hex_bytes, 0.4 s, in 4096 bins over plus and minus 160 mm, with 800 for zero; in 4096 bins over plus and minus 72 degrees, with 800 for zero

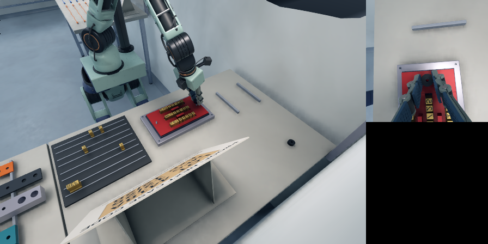R 62 549 604, 25 94 23, 68 0 -73, 24. Base. Camera 618, 1 76 65, 100 -1 0

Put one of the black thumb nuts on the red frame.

801804856800800800FFF800800800
